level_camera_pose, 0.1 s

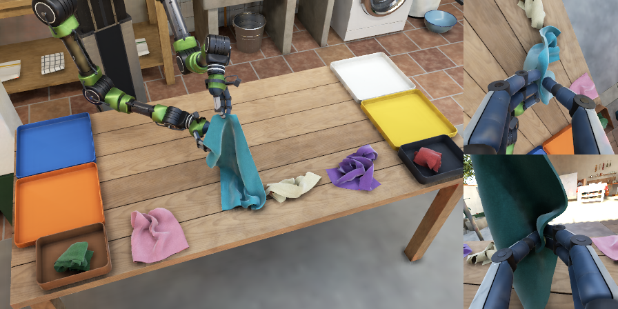R -81 1205 1133, 46 -3 -89, -89 5 -46, 0, tips 0 -7 147, 12 8 148, -12 8 148. L -31 1049 1146, 19 95 -25, -30 -18 -93, 3, tips 0 11 146, 12 -9 147, -12 -10 147. Base. Camera 1393, 0 74 67, 100 0 0
R480801533546497411411505454000t500500500i500500500m500500500 L492762537519595475470482407003t500500500i500500500m500500500 B500500500

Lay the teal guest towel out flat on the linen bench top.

R477801530546501411411500454000t500513494i500491496m500491496 L492762537519595475470482407000t500490496i500507498m500507497
